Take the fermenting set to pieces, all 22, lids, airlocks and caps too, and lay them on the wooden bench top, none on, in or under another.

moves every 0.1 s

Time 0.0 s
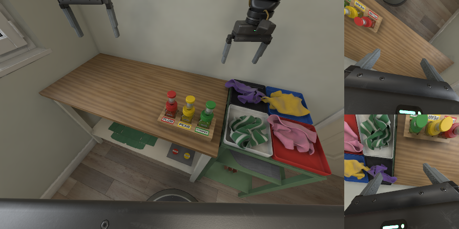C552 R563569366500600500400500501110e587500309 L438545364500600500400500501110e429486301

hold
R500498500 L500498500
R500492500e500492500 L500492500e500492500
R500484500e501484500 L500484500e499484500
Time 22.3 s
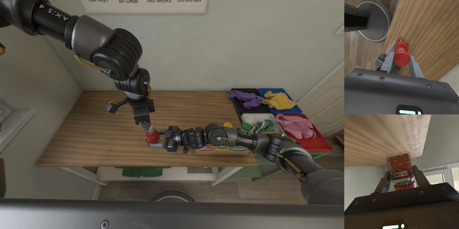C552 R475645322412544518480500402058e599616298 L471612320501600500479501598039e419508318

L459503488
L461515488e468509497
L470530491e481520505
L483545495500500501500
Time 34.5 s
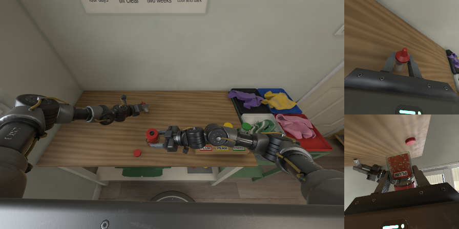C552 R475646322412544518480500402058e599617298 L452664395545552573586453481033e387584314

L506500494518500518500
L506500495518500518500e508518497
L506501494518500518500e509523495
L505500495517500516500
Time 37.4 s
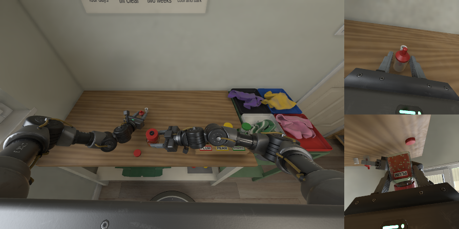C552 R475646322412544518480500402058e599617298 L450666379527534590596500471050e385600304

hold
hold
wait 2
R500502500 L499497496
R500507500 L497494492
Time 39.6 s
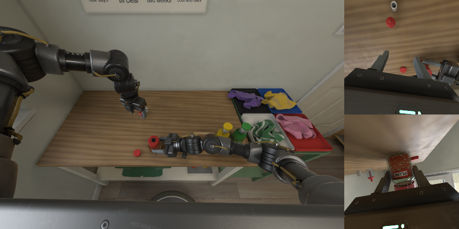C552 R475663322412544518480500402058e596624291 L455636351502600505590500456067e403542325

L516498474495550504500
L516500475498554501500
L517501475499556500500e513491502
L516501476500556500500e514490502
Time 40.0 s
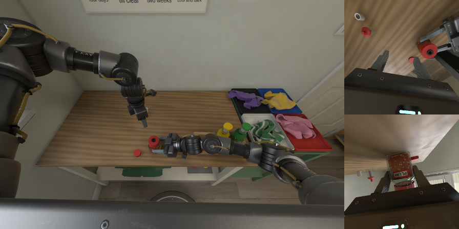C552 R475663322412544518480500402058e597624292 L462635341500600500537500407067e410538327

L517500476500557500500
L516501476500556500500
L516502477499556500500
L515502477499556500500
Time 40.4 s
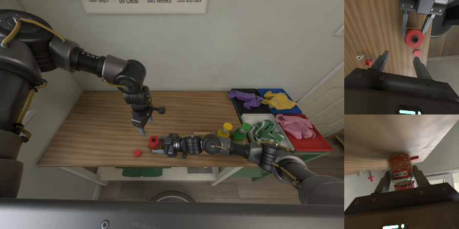C552 R475663322412544518480500402058e596624292 L468636332500600500459500409067e416536328

L515506479500556500500e520496502
L513511481500556500500
L511516484500551500500
L508518488500542500500
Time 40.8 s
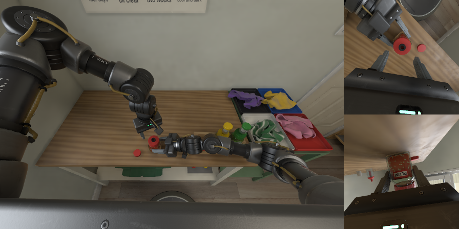C552 R475663322412544518480500402058e597624292 L473639325500600500410500456067e423536329

L505516492500528500500
L502510496500514500500
L501504499
L500501500500501500500
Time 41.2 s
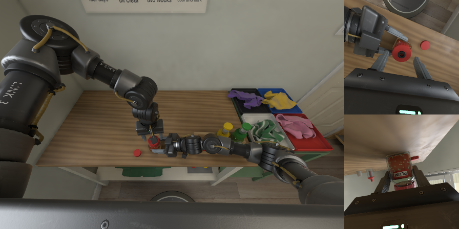C552 R475663322412544518480500402058e597624292 L475645322500600500401500489067e426539330

hold
hold
L500504500
R500500499 L500509499
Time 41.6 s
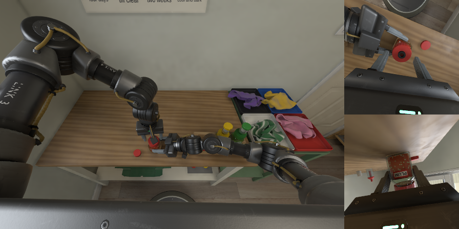C552 R475663322412544518480500402058e597624292 L475646322500600500401500489067e426540330

L500515499
L499518499
L499517499
L500512499
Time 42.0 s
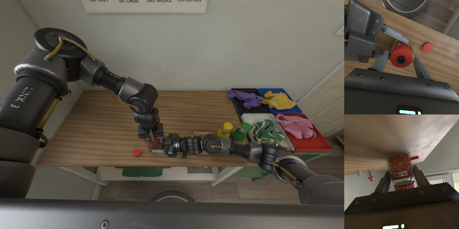C552 R475663321412544518480500402058e597624291 L475652322500600500401500489067e427545331

L501506500
hold
L500500499499500500500
L500500499499500500480
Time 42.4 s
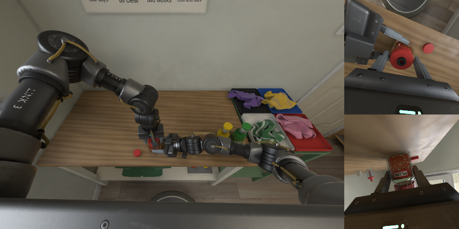C552 R475663322412544518480500402058e597624292 L475653322500600500401500489067e427547331

L500500500
hold
hold
L499500500500497500500
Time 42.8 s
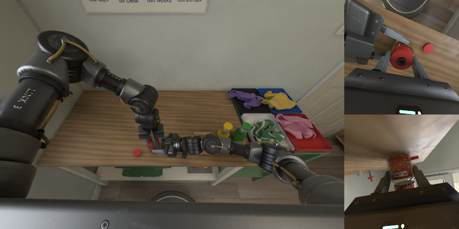C552 R475663322412544518480500402058e597624292 L475653322500600499401500489056e427547331

L500499500500485500500
L500499500500470500500
L500499500501456500500e498503500
L500499500501449500500
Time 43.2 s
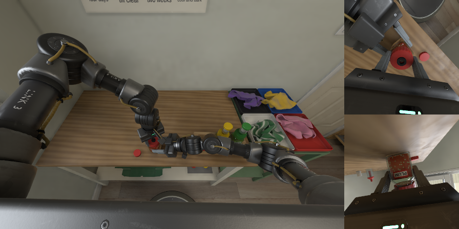C552 R475663322412544518480500402058e597624292 L475653322500600500416500446056e426548331

L500499500500445500500
L500499500500445500500
L499499500500445500500
L499499500500445500500e496504500
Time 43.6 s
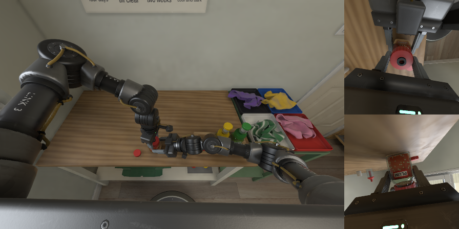C552 R475663322412544518480500402058e597624291 L475653322500600500478500402056e424552331

L500499500500445500500
R501500500 L500499500500445500500
L500500500500444500500
L500499500500445500500
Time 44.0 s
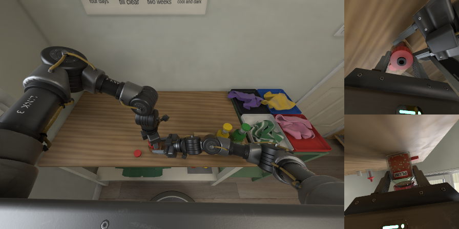C552 R475664322412544518480500402058e596624291 L475655322500600500553500415056e423556331

L499499500500444500500e498505500
L499499500500445500500
L499499500500445500500
L500499500500445500500
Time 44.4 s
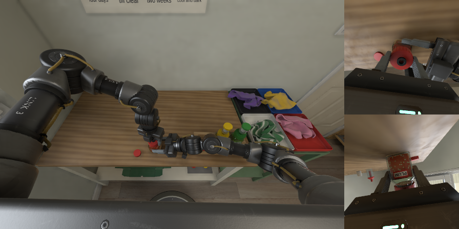C552 R475663322412544518480500402058e596624292 L475653322500600501597500475056e421557330

L499499500500445500500
L500499499500444500500e501502500
L500499500500445500500e504490501
L500499500500445500500
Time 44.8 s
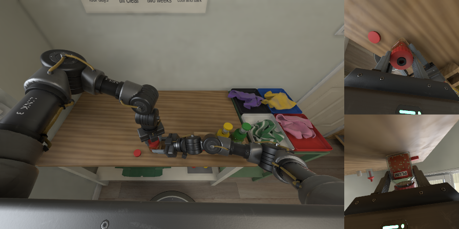C552 R475663322412544518480500402058e597624292 L475653322500600500586500550056e422557331

L500499500500444500500
L499499500500444500500
L499499500500445500500e499498500
L499499500500445500500e503491501
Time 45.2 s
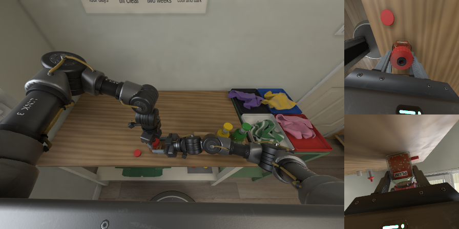C552 R475664322412544518480500402058e597624291 L475653322500600500526500597056e421559330

L500499499500445500500
L500499499500445500500
L500499500500445500500e496505499
Re500497500 L499499500500445500500
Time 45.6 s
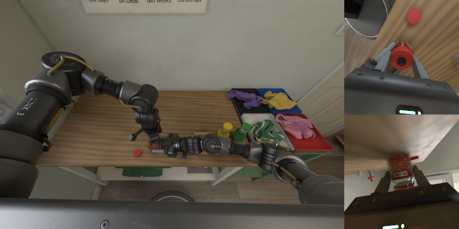C552 R475663322412544518480500402058e596624291 L475653322500600500459500591056e421559330

L499499500500451500500e499498500
L500500499500459500514e502491501
L500499500500476500508
hold
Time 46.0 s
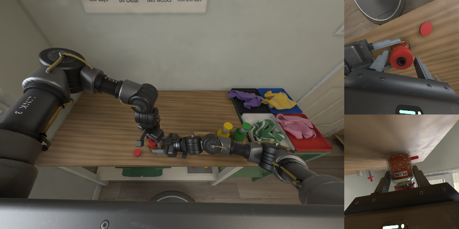C552 R475663322412544518480500402058e597623292 L475652322500600500416500555070e421556331

hold
L500500500
L500500500500500500500
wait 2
L500500500500515500500
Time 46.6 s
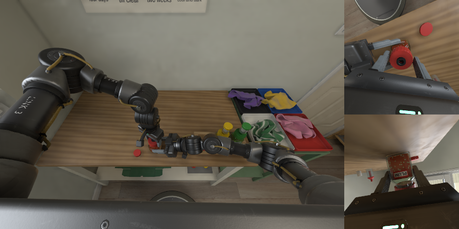C552 R475663322412544518480500402058e597623292 L475652322500600500416500555064e421556331

L500500500500532500500
L500500500500546500500e504492501
L500500500500552500500
L500500500500556500500
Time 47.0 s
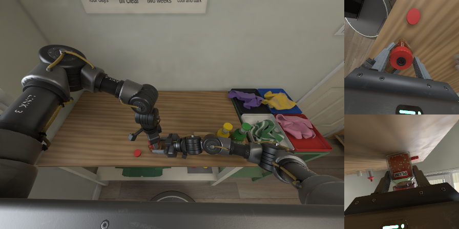C552 R475663322412544518480500402058e597624292 L475653322500600500468500595064e423555331

L500500500500556500500
L500500500500557500500e506492500
L500500500500557500500
L500499500500556500500
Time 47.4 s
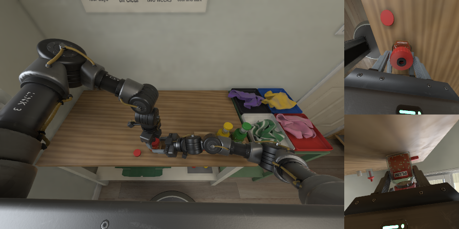C552 R475663322412544518480500402058e597623292 L475652322499600500536500593064e424551331

L500499500500556500500e505491500
L500500500500556500500
L500500500500556500500
L500500500500556500500
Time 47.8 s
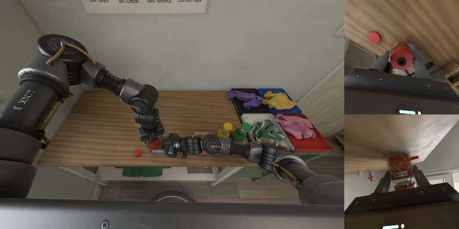C552 R475663322412544518480500402058e597624292 L475653322499600500591500540064e426549331

L500500500500557500500e504490500
L500500500500556500500
L500499500500557500500
L500500499500556500500
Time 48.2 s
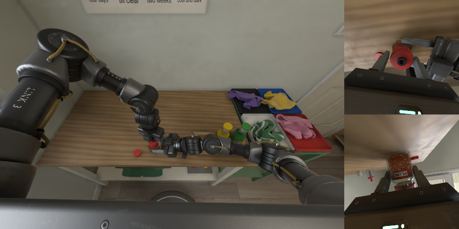C552 R475663322412544518480500402058e597624292 L475653322500600500593500464064e428546331

L500500500500557500500e506492499
L500500500500556500500
L500499500500555500500e497501500
L500499499500550500500
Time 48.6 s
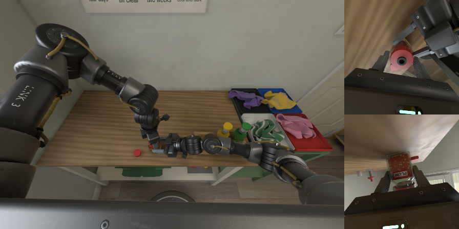C552 R475663322412544518480500402058e597623292 L475652322500600501540501408064e429543331

L500500500500541500500
L500500500500525500500
hold
hold
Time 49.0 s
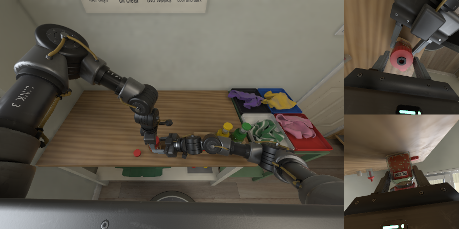C552 R475663322412544518480500402058e597624292 L475652322500600501502501400064e429544331

L500500500500500500483
hold
hold
hold
L500500500500497500500
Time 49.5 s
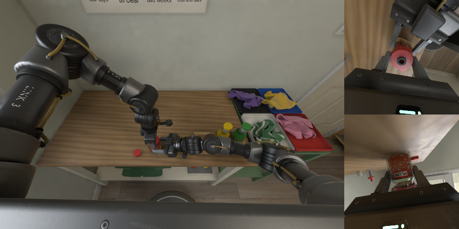C552 R475663322412544518480500402058e597624292 L475652322500600501502501400056e429544331

L500500500500484500500
L500500500500469500500
L500500500500456500500
L500500500500448499500e496507500
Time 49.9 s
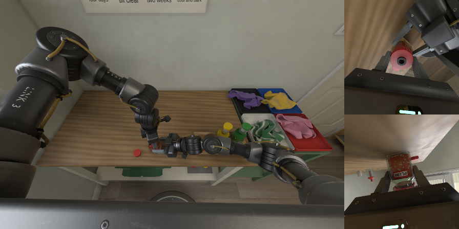C552 R475663322412544518480500402058e597624292 L475652322500600501538501408056e428545331

L499500500500445499500
L500500500500444500500
L500500500500444500500
L500500500500444500500e497506500
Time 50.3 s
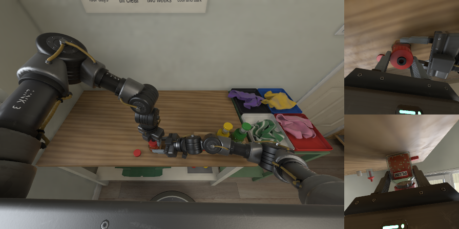C552 R475663322412544518480500402058e597623292 L475652322500600500592500462056e426548331

L499500500500444500500
L499500500500443500500
L499500500500444500500
L499500500500444500500e496505500
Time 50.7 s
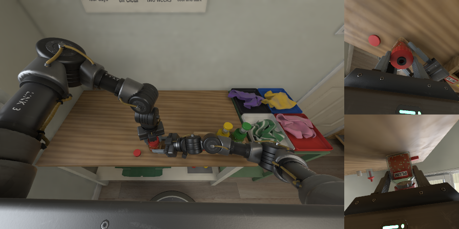C552 R475663322412544518480500402058e597623292 L475652322500600500593500538056e424551331

L499500500500443500500
L499500500500443500500
L499500500500443501500
L499500500500444501500e498506500
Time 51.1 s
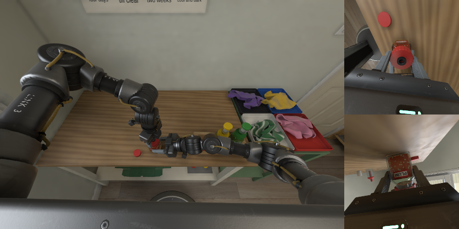C552 R475663322412544518480500402058e597623292 L475652322500600500537500593056e422554331

L499500500500444500500
L499500500500443500500
L499500500500444501500e499505500
L499500500500444501500
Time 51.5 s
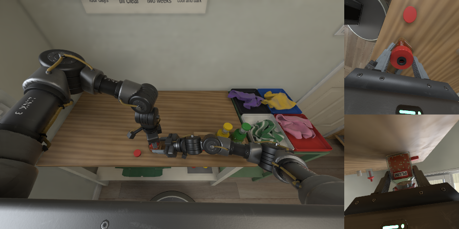C552 R475663322412544518480500402058e597624292 L475652322500600499461501592056e421557331

L499500500500450501500
L499500499500459500500
L499499499500475500500
L499498499
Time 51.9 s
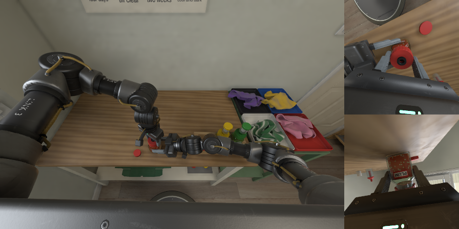C552 R475663322412544518480500402058e597623292 L475651322501600500417501556056e420559330

L500498500
hold
hold
L500497499e504491501
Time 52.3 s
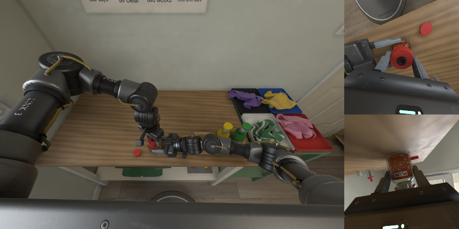C552 R475663322412544518480500402058e597624292 L475651322500600499416501555056e420559330

L500494499e504485502
L500489500e504479500
L500485500
L497483499500501500500
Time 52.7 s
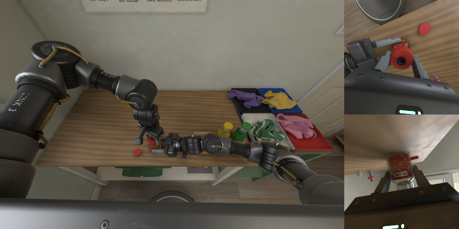C552 R475662322412544518480500402058e597623292 L475648322500600500416500555056e421551330

L492483499500502500500
L479487497500507500500
L466491496500512500500
L454498494500516500500
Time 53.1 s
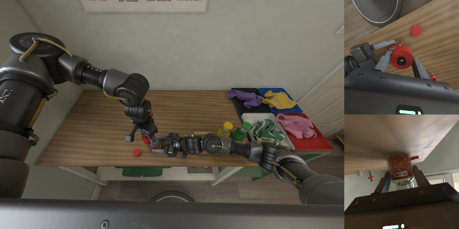C552 R475662322412544518480500402058e597623292 L467641321500600500422500562056e412546329

L448504493500518500500e451500485
L447513493499519501500e452506484
L448519493500519501500e453512481
L448525493500519500500e452517477
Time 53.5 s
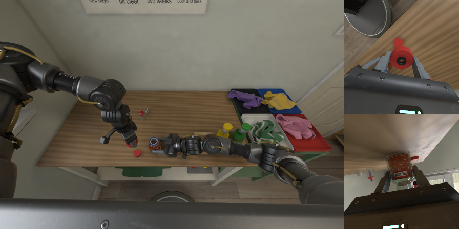C552 R475664322412544518480500402058e597624291 L446647318500600500441500580056e393550322

L450527493500519500500e450523473
L452528495500519500500e454525470
L455532494500519500500
L463534495500517500500
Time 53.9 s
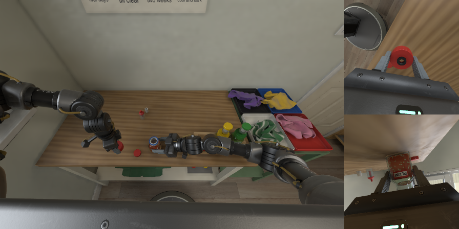C552 R476663322412544518480500402058e597624292 L429656316500600499461501592056e374559310

L472534496501514501500
L484529498501509501500
L493522499500505500500
L498514499500502500500
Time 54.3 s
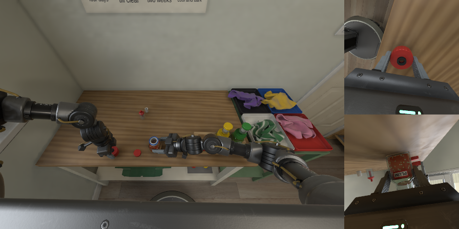C552 R475663322412544518480500402058e597624292 L419670314500600499478501597056e369567305

L499508500500501500514
L500503500500500500510
hold
hold
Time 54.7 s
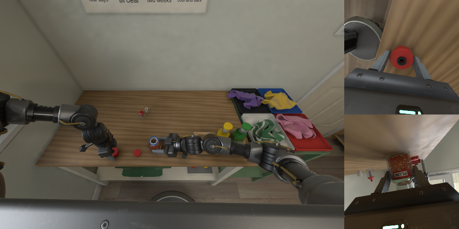C552 R475663322412544518480500402058e597624292 L419672314500600499478501598066e369568305

hold
hold
L500495500
L500489500
L501479500
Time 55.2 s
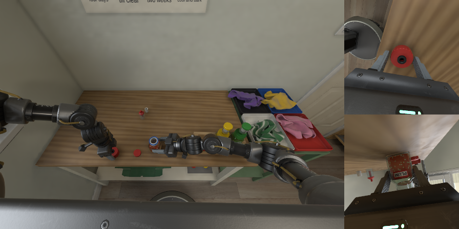C552 R475663322412544518480500402058e597624292 L419670314500600499478501598066e369567304

L504471500500500500493e500478503
L513464502
L522462503
L532466504
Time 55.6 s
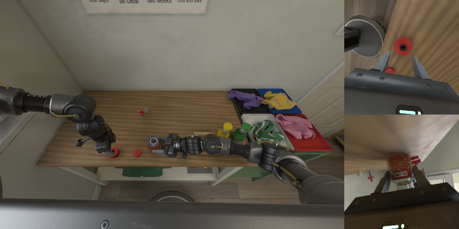C552 R475663322412544518480500402058e597624292 L423657315500600500478500598059e371558308

L541472505500501500500
L548480506
L552486507500500500500e550489531
L554488507e556488529
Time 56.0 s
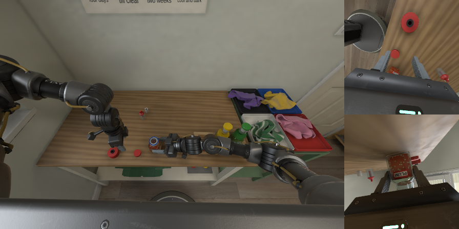C552 R475663322412544518480500402058e597624292 L439649317500600500479500598059e387553319

L554490507
L552492506
L548495506
L543499505
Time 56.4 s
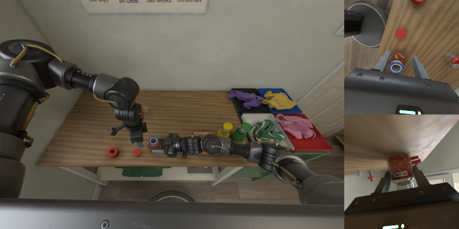C552 R475663322412544518480500402058e597624292 L463644320499600500478500598059e409550328

L537502505
L527503503
L518502502
L508501501
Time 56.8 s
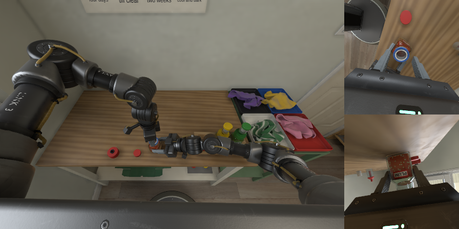C552 R475663322412544518480500402058e597624292 L474645322500600500478500598059e420551330

hold
hold
L499505500
L499510500501501499500
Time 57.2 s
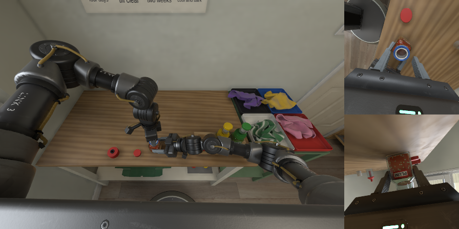C552 R475663322412544518480500402058e597624292 L475646322500600500479500598059e421552330

L499512500
L499511500
L500507500
L500503500e501499501
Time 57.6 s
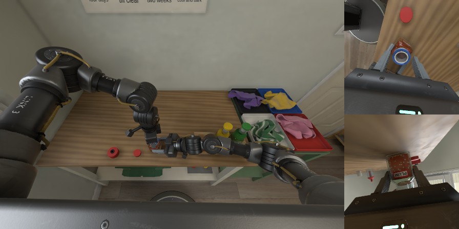C552 R475663322412544518480500402058e597624292 L475650322501600501479500598059e421556330

hold
L500500500500500500484
hold
hold
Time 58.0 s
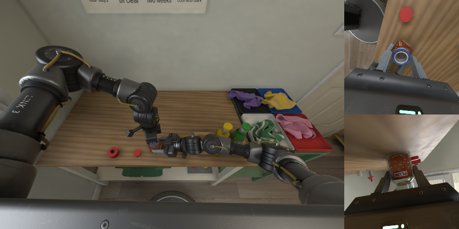C552 R475663322412544518480500402058e597624292 L475651322501600501479500598048e421555330

hold
L500499499
L500498499
L500495500
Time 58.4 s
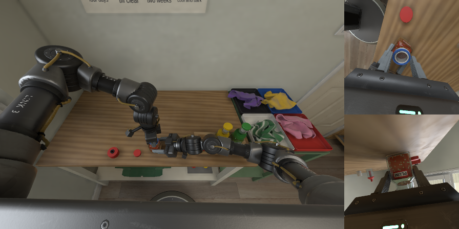C552 R475663322412544518480500402058e597624292 L475650322501600501479500598047e421555330

L500492500
L500490500
L500491500
L500494500
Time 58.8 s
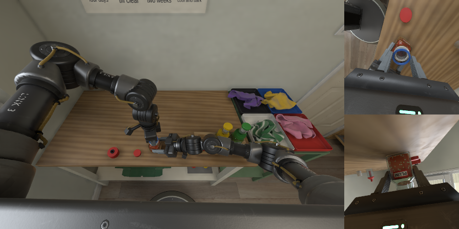C552 R475663322412544518480500402058e597624292 L475647322501600501479499598047e420552330

L500497500
hold
L500499500
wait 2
L492500498
